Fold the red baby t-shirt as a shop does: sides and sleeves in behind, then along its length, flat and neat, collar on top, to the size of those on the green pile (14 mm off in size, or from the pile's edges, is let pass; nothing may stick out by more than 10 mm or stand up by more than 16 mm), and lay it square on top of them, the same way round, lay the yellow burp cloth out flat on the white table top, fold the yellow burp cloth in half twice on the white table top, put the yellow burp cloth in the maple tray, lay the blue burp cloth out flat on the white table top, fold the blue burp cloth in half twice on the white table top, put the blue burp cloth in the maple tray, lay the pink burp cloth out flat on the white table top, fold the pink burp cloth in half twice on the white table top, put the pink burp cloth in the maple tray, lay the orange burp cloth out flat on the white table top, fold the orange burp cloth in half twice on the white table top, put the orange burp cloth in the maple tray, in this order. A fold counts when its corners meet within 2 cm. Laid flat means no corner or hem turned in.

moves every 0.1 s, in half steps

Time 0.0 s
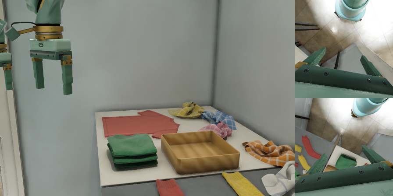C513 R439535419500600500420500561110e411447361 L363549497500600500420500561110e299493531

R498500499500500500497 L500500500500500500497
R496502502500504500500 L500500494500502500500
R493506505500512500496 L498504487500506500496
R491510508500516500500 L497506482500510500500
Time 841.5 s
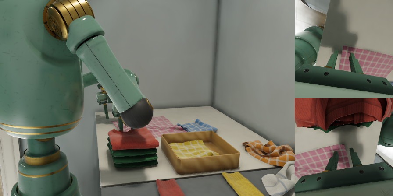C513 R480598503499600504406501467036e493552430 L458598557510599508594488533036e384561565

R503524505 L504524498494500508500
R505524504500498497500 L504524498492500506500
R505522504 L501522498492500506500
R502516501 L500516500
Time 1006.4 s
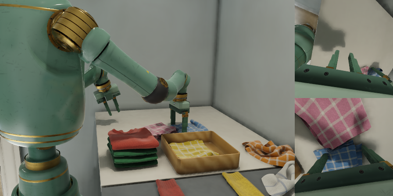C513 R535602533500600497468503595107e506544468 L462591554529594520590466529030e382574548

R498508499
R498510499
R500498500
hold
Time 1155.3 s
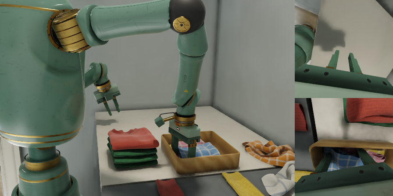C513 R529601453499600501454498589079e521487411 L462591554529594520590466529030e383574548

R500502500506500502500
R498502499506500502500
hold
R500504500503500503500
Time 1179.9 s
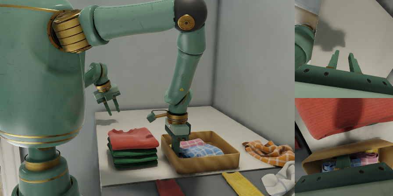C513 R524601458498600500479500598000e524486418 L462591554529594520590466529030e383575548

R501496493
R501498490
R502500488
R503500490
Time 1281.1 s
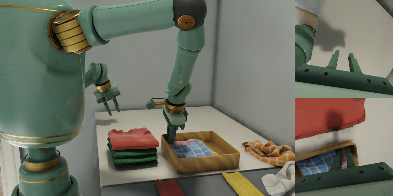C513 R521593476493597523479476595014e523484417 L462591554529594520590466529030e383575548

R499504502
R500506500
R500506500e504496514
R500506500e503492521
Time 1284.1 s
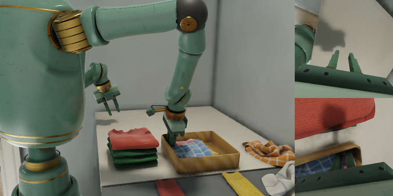C513 R521599477493597523479476595014e525486423 L462591554529594520590466529030e383575548

R501500493
R501500493
R501502496
R501502496
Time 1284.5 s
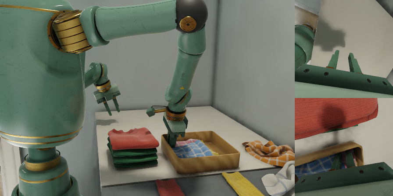C513 R521599475493597523479476595014e525486422 L462591554529594520590466529030e383575548

R500502494498500499500
R501502493
R501500493
R501502493
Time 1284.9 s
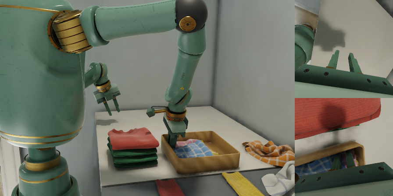C513 R522599474493597523479476595014e525486421 L462591554529594520590466529030e383575548

hold
R501502496
R501500493
R501502496
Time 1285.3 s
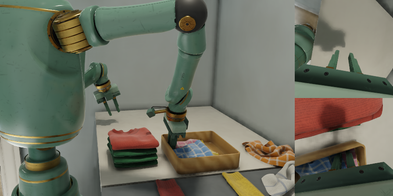C513 R522599473493597523479476595014e525486420 L462591554529594520590466529030e383575548

hold
hold
R499494502
R499486502
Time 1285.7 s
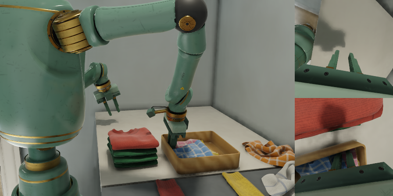C513 R522599474493597522479477595014e525486420 L462591554529594520590466529030e383575548

R500480503500502500500
R497476503
R499472502
R503472500496500499505
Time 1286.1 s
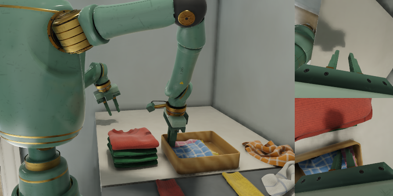C513 R522594474494597523480477595014e523482419 L462591554529594520590466529030e383575548

R506470500494500498500
R508468499493500496500
R514468496493500496500
R515470494493500496508
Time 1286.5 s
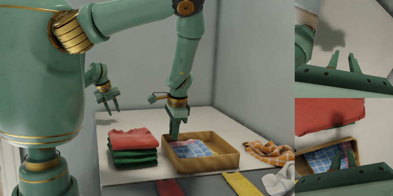C513 R524587473496598518480482596019e522476419 L462591554529594520590466529030e383575548

R515472494493500496500
R516476493493500499506
R519478490493500499500
R520480486493500499505
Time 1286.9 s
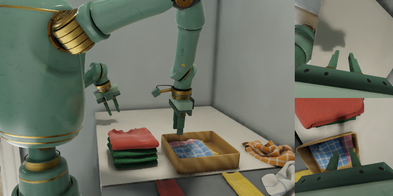C513 R528582472498599512480487597033e521472419 L462591554529594520590466529030e383575548

R521484481493500499500
R521486481494500498500
R517488483494500498500
R517490483494500498507
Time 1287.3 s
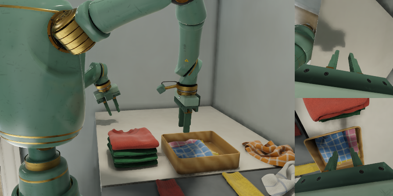C513 R532578468499600508480492598038e519470417 L462591554529594520590466529030e383575548

R517492483496500499500
R514494486496500499500
R508496491
hold
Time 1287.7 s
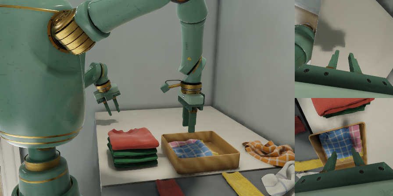C513 R535577465499600505479495598045e519469416 L462591554529594520590466529030e383575548

hold
R493506505497500500500
R488510508494500500500
R484512510493500499500
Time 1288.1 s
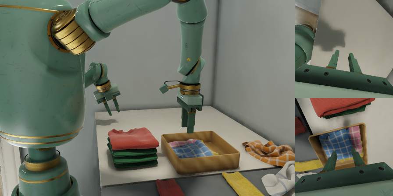C513 R534578466499600503479497598045e519469419 L462591554529594520590466529030e383575548

R482514509493500499500
R479516509492500501500e510502535
R479518509492500501500e511512530
R481522507490500499500e513522522
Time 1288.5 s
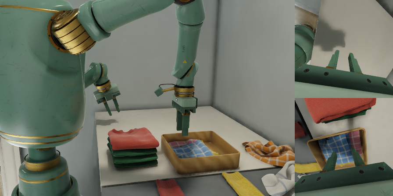C513 R530582468499600496479503598045e522469427 L462591554529594520590466529030e383575548

R482524503490500499500e513526516
R485524503493500499500e511526512
R485524503496500499500e510524513
R487522502496500499500
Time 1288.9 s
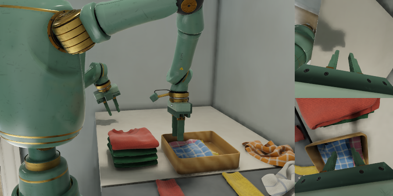C513 R526588469500600490479510597045e524475431 L462591554529594520590466529030e383575548

R489522501496500499497
R490520499497500500507
R494516498
R497508497498500499500
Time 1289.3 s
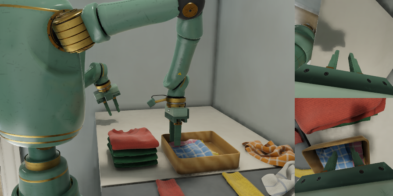C513 R524592469500599488479512597042e526478435 L462591554529594520590466529030e383574548

hold
hold
hold
hold
hold
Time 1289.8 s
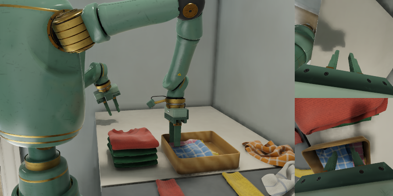C513 R524593468501599487479513597042e526478435 L462591554529594520590466529030e383574548

R499502502
R498506499
R500508497
R498508499502500501500
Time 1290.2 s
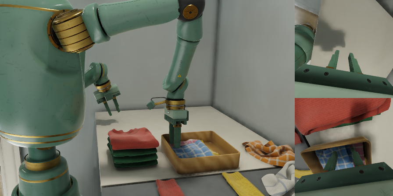C513 R524594468501599487479513597042e526479436 L462591554529594520590466529030e383574548

R499506502
R500506500
R498506499500498500500
R496508499
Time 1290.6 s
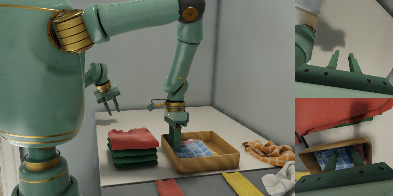C513 R524596468500599488479512597042e526480436 L462591554529594520590466529030e383574548

R497508500
R500506500
R500506500
R500508500
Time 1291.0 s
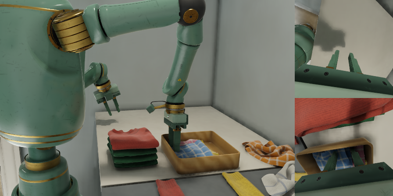C513 R524598468500599488478512597042e527481437 L462591554529594520590466529030e383574548

R500508500
R499508502
R499508502
R500506500
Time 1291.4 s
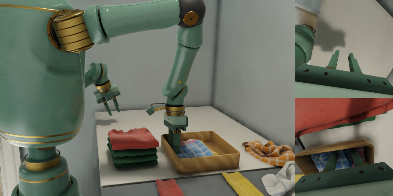C513 R524599469500599487479512597042e527483438 L462591554529594520590466529030e383574548

R498504499
R498498499
hold
hold
hold
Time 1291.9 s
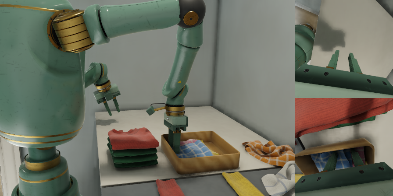C513 R524599468500599488479512597042e527483438 L462591554529594520590466529030e383574548

hold
hold
R500500500503500500500
R500500500504500501500
R498500499506500502500
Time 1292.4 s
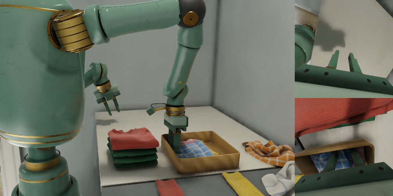C513 R524599469500599490478510597042e527483436 L462591554529594520590466529030e383574548

R498500499507500501500
R500500500507500501500
hold
hold
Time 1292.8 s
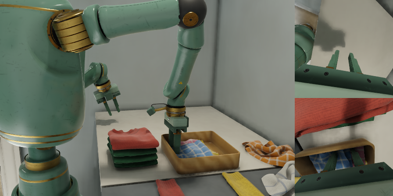C513 R524599469499600494478506597042e527483433 L462591554529594520590466529030e383574548

hold
R498502499
hold
R500500500500500500497
R500500497
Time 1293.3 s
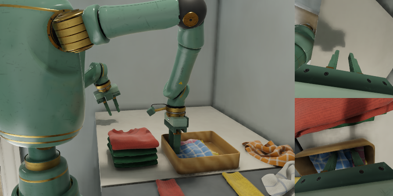C513 R524599468499600494478506597042e527483433 L462591554529594520590466529030e383574548

R501500496498500499500
R501500496496500499497
R501502496
R501502496497500500497
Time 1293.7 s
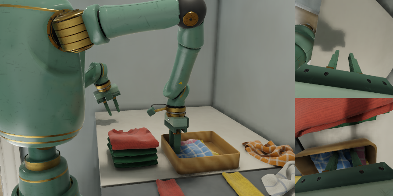C513 R524600468499600491478508597034e527483434 L462591554529594520590466529030e383574548

R500500494
R500500494497500497497
R501500496
R500500497497500500497
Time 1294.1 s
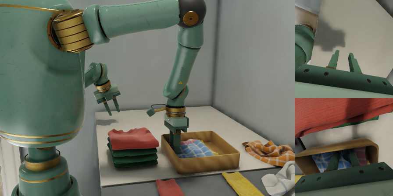C513 R524600467500599489478510597028e527483435 L462591554529594520590466529030e383574548

R501500496497500500500
R501500496496500499497
R501500496
R501502496497500500497
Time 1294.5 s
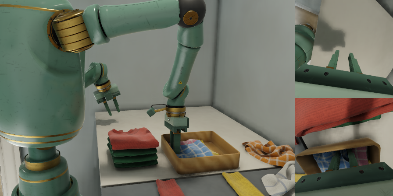C513 R525600466501599487479513597022e527483436 L462591554529594520590466529030e383574548

hold
R500500497498500499497
R498500496
R498500496497500500497
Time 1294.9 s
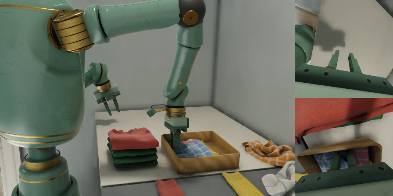C513 R525600465501599486479514597016e527483436 L462591554529594520590466529030e383574548

R501500496
R500500497498500499497
R500500497
R500502497498500499497
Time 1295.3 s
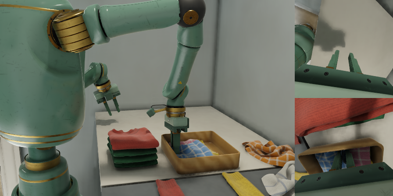C513 R525600465501599484479516596010e527482437 L462591554529594520590466529030e383574548

hold
R500500500
hold
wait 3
R500502497500500500497
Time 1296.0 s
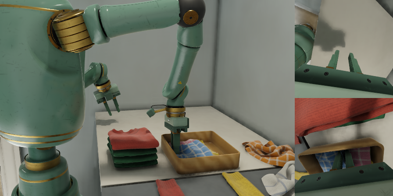C513 R525600465502599484479516596010e527482438 L462591554529594520590466529030e383574548

R501502496500500500507
R501500496500500500497
R500500497500500500497
hold
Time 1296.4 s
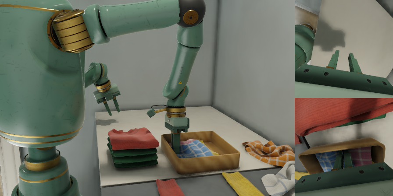C513 R525600464502599484479516596005e527482437 L462591554529594520590466529030e383574548

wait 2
R498500499502500501507
R498498499
R500498500
R500498500
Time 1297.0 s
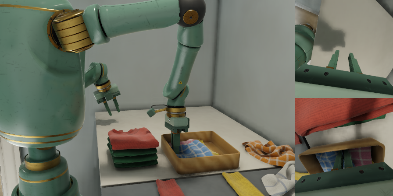C513 R525599464501599485478515596006e527482436 L462591554529594520590466529030e383574548

R500496500
R500496500502502501500
hold
hold
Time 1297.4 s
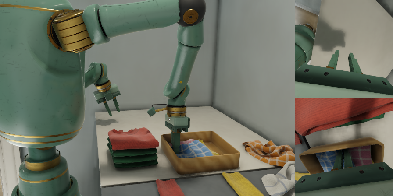C513 R525599464500599485479515597006e527482436 L462591554529594520590466529030e383574548

R500498500501500498500
hold
R499498502
R499500504
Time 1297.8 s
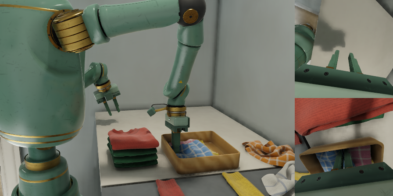C513 R525599464501599486479514597006e527482435 L462591554529594520590466529030e383574548

R498500509
R498500509
R496498507
R498498506
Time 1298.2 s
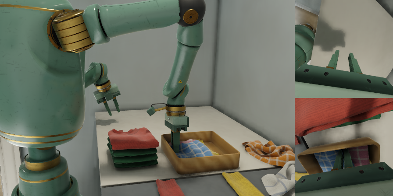C513 R525599466501599486479514597006e527482437 L462591554529594520590466529030e383574548

R498500506
R499500504
hold
hold
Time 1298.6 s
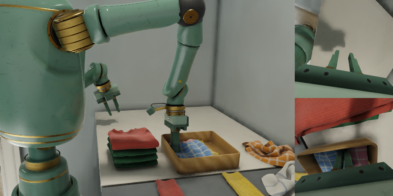C513 R524599467501599486479514597006e527482438 L462591554529594520590466529030e383574548

hold
R499498502500500500515e501504490
R499498502500500500506e500506487
R497498500500500500497e501504490
